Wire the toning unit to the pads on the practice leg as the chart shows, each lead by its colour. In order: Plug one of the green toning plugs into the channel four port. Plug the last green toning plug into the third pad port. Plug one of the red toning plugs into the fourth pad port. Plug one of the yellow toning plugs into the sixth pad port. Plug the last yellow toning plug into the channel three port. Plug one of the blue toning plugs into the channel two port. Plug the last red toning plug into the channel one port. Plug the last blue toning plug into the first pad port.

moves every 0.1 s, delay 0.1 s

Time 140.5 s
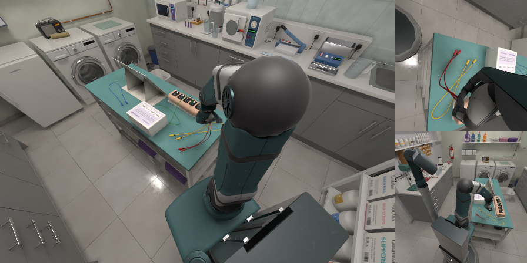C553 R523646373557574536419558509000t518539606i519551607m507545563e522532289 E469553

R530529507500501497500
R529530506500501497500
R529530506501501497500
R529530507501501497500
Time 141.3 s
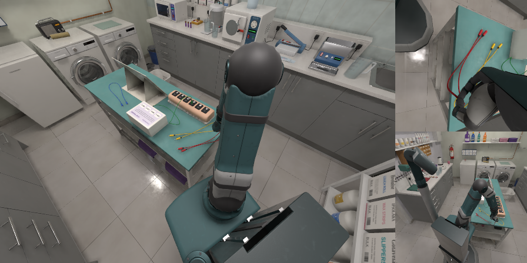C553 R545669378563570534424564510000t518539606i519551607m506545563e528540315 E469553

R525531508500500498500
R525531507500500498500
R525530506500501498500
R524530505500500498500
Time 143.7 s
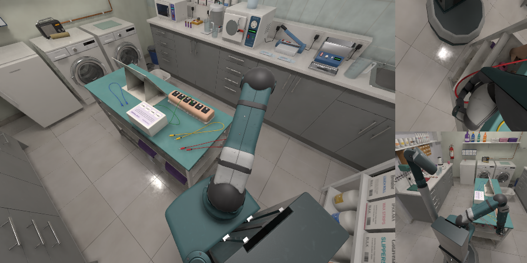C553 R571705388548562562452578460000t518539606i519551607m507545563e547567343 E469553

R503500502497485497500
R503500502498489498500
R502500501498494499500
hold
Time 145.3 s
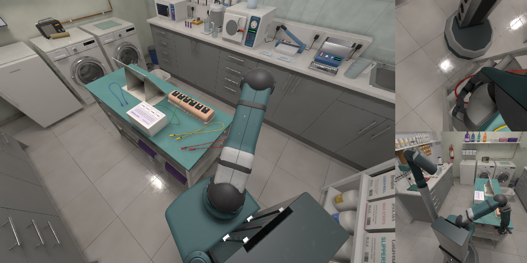C553 R569701397531579553460562432000t518539606i519551607m506545563e545569345 E469553

R486494532477495507500
R484499530478495507500
R485502526479496506500
R488503520483496504500
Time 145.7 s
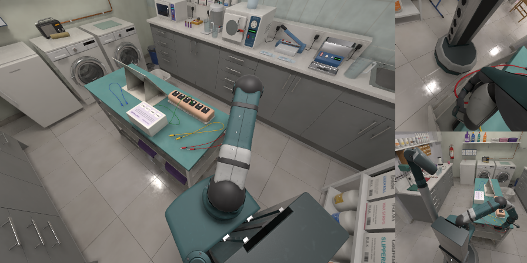C553 R563700407521593530460536416000t518539606i519551608m506545563e543585355 E469553

R491504514488497503500
R495503507
R498501502498500500500
R500500500500500500500
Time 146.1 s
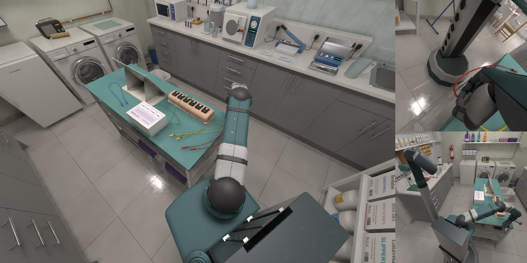C553 R560702411517597517462522410000t518539606i519551608m506545563e542595358 E469553

hold
hold
Rt500506496i501496496m500500502
Rt499496500i499507499m500500504
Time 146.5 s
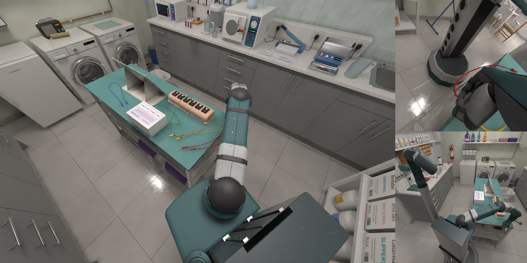C553 R560702411517597517462522410000t518540606i519552607m507545564e542595358 E469553

Rt499489500i498514500m500498508
Rt499487501i498514500m500499509
Ri499509501
Ri500503500
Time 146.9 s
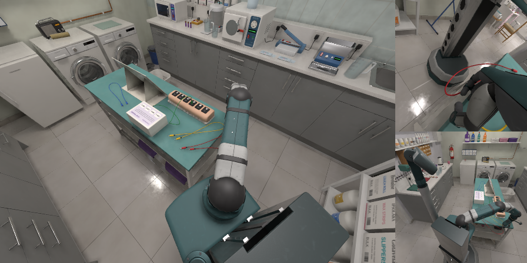C553 R560702411517597517462522410013t517527606i517567608m507543573e542595358 E469553

Rt500499500
hold
hold
hold
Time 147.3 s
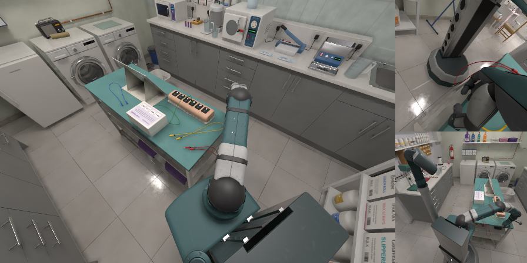C553 R560702411517597517462522410013t517527606i518567607m507544574e542595358 E469553

hold
hold
hold
hold
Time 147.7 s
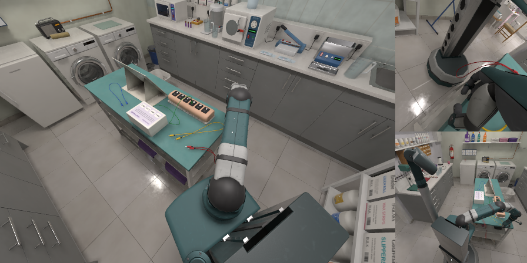C553 R560702411517597517462522410013t517527606i518567607m507544574e542595358 E469553

hold
hold
hold
hold
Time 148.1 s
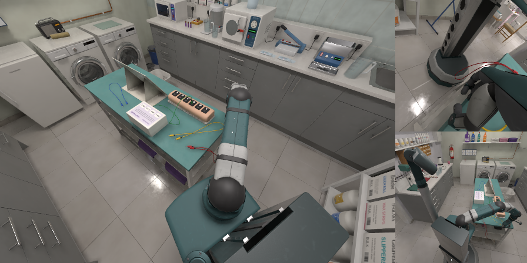C553 R560702411517597517462522410013t517527606i518567607m507544574e542595358 E469553

hold
hold
hold
hold
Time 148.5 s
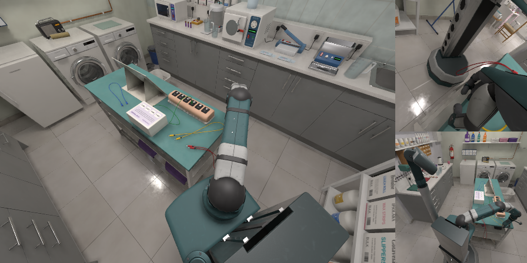C553 R560702411517597517462522410013t517527606i518567607m507544574e542595358 E469553

hold
hold
hold
hold
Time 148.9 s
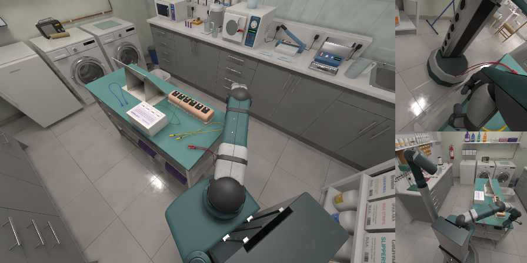C553 R560702411517597517462522410013t517527606i518567607m507544574e542595358 E469553

hold
hold
hold
hold
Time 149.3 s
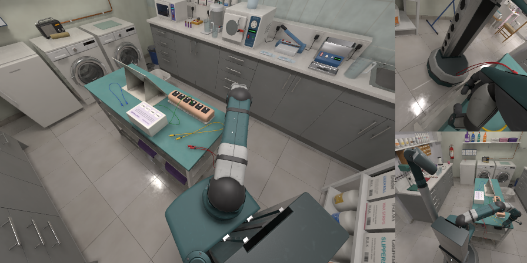C553 R560702411517597517462522410013t517527606i518567607m507544574e542595358 E469553

hold
hold
hold
hold
R497482500500502499500
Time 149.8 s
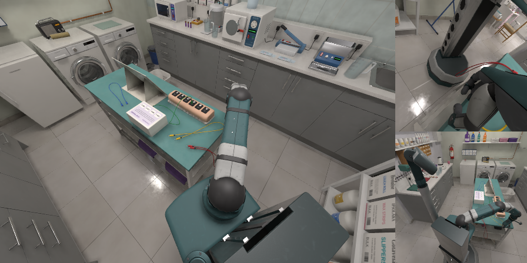C553 R560702411517597517462522410013t517527606i518567607m507544574e542595358 E469553

R493464500502506496500
R482451497506516490500
R471452493509526485500
R465458490512534484500
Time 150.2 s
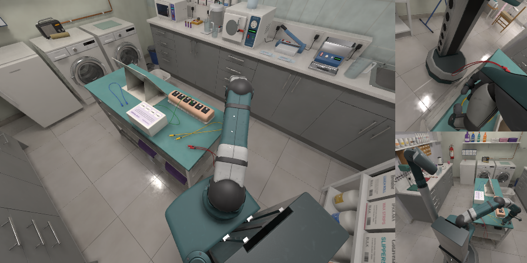C553 R554685410532593519447534422013t517527606i518567607m507544574e536577353 E469553

R464467489513538486500
R465476486514539489500
R464483484515539492500
R463490481515540495500
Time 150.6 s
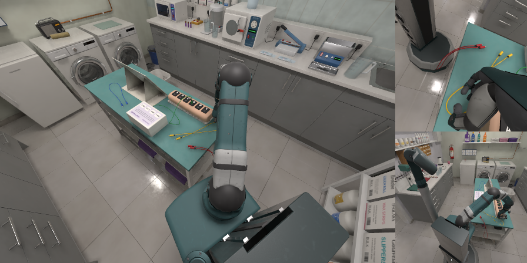C553 R537673404558581510423558475013t517527606i518567607m507544574e526560342 E469553

R461495479515540498500
R461498477515541501500
R461498476516540504500
R461498476516540508500
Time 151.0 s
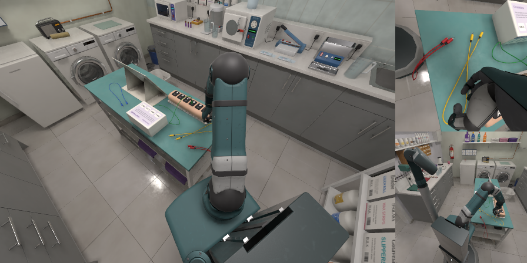C553 R522672394557582494423555533013t517527606i518567607m507544574e520550331 E469553

R461499477515539511500
R464501478514539513500
R468503478513538516500
R473507478512538518500
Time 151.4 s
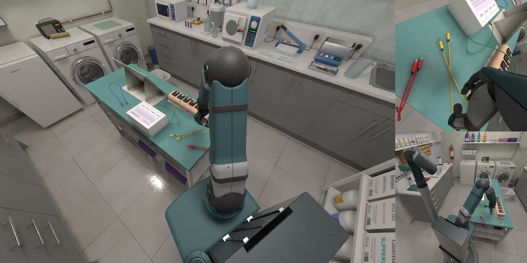C553 R509673386537592487443534575013t517527606i518567607m507544574e516543321 E469553

R477512479511537520500
R481519479511536522500
R484524480510535524500
R486531482509531523500
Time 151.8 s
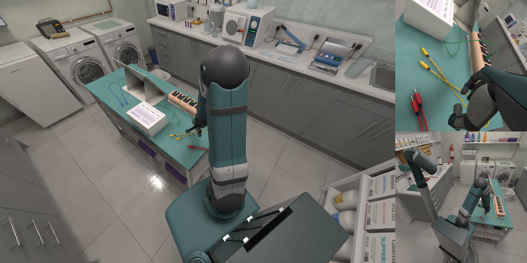C553 R500680377501600491482509598013t517527606i518567607m507544574e514543321 E469553

R489537486507525521500
R493537490504516514500
R497531494502507507500
R499518498501502502500
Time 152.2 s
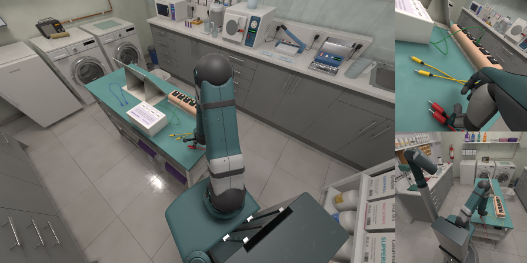C553 R496694373479598500506501600013t517527606i518567607m507544574e510555336 E469553

hold
hold
hold
hold
R492502499501501502500t500505500i500496500
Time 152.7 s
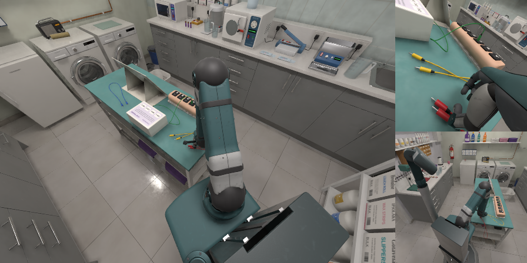C553 R496695373479598501507501600013t517527606i518567607m507544574e510557338 E469553

R484505498501501505500
R478507496501502507500i500496500
R476509495500502508500t501500500i500500501
R479512496500502507500t500500499i500498499
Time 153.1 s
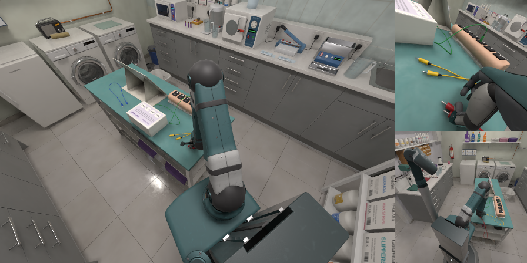C553 R488698372471596502509500600007t518531606i518563608m507544574e505561340 E469553

R484515497500501505500t500501500i500498500
R491514499t500502499i501496499
R496512499t500501501i500499501
R499508500501500501500t500503499i500497499m500500499
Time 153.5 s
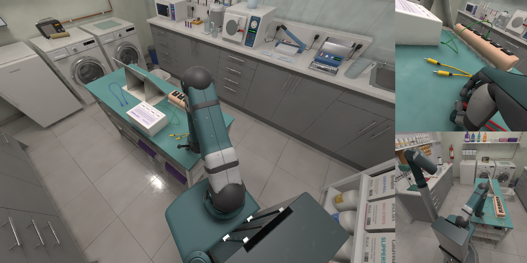C553 R483704371466594503510501600005t518532606i518561608m507544574e500567344 E469553

R500506500t500500501i500501500m500500501
hold
R500501500
Rt500499500
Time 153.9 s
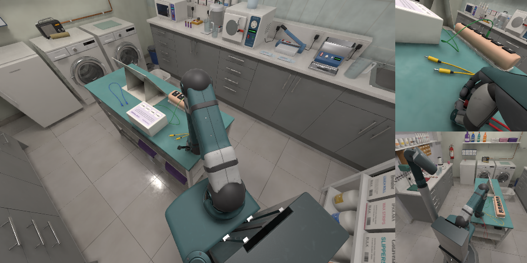C553 R483705371466594503510500599004t518533606i518561607m507544575e500569345 E469553

hold
Rt500504500i500496500
R501501500
Ri500495500
Ri501495500
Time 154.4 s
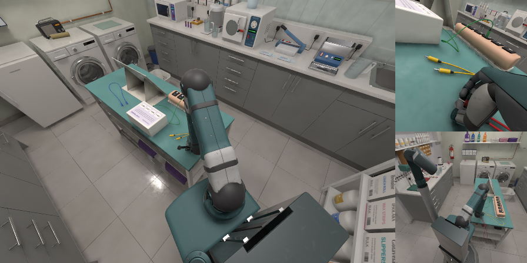C553 R483705371466594504510500599000t518536606i518558608m507544575e500569345 E469553

hold
Rt499502500i500495500
Ri500496500
Rt500498500i500500499
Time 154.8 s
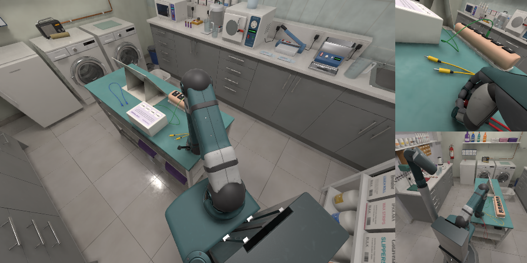C553 R483705371466594504510500599000t518538606i519553608m507544575e500569345 E469553

Rt500500499i500499499m500500499
Rt501503497i501496497m500500497
R500501500t500505497i501495497
Ri501496498m500500497
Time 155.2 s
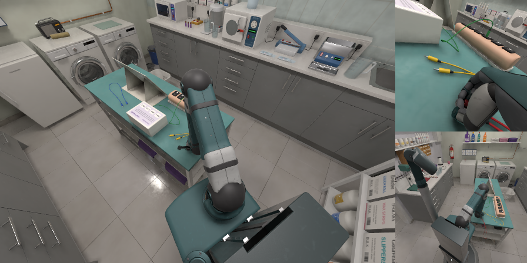C553 R483705371466594504510500599000t518538605i519552607m507544573e500569345 E469553

Rt500503499i500497499m500500497
Rt500504499m500500497
Rm500500497
Rt501505498i501496498m500500497
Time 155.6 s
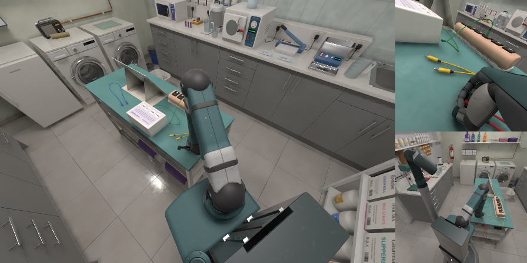C553 R483705371466594504510500599000t518538605i519551607m507544569e500569345 E469553

hold
Rt500505498i501495498m500500497
hold
Rm500500497
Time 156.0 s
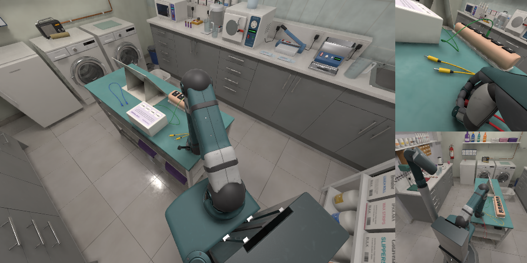C553 R483705371466594504510500599000t518538605i520551607m507544565e500569345 E469553

hold
hold
Rm500501499
hold
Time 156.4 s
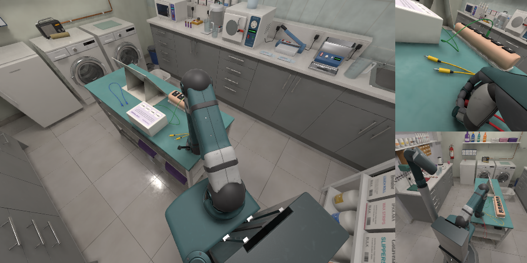C553 R483705371466594504510500599000t518538605i520551607m507544563e500569345 E469553

R499501500
R495500500500499500500
R490499501500498500500
R485499502500496500500
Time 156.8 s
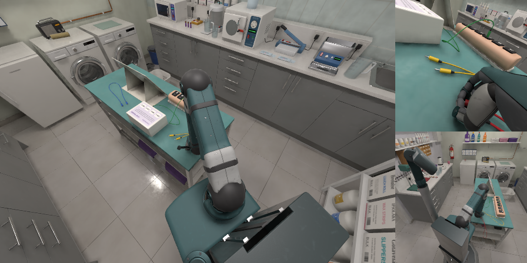C553 R481705371466594503508500600000t518538605i520551607m507545562e499569345 E469553

R483499502500496500500
R482500502500496500500t501505498
R482500502500496500500t501503499i500498499
R483501501500496500500t501502499i500499499m500500501
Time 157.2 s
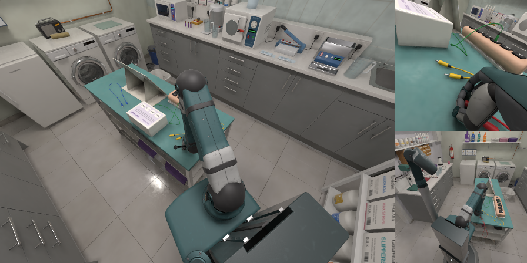C553 R475705372466594501503500600000t518538606i519551607m507545562e495568343 E469553

R485501502500497500500m500500502
R488501502500497500500m500500503
R491500501
R495500500
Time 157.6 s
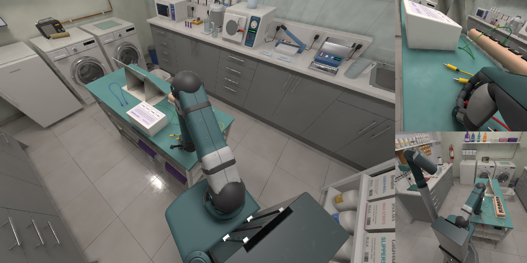C553 R469705373466594499499500600000t518538605i519551607m507545565e493569342 E469553

hold
hold
hold
hold
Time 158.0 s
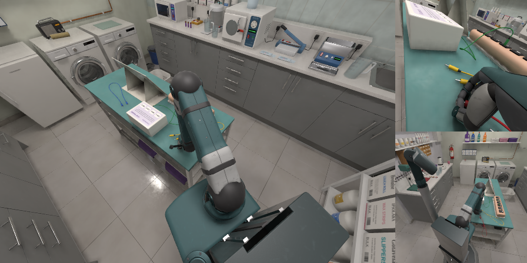C553 R469705373466594499499500600000t518538605i519551607m507545565e492569342 E469553

hold
hold
hold
hold
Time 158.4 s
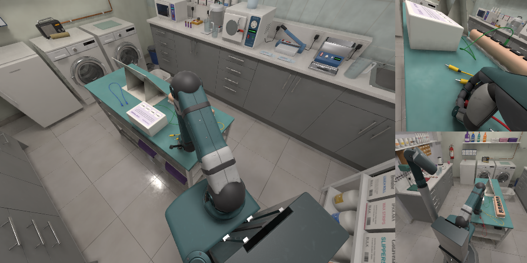C553 R469705373466594499499500600000t518538605i519551607m507545565e492569342 E469553

hold
hold
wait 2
Rt500501500
R500501501t500501500i500499500
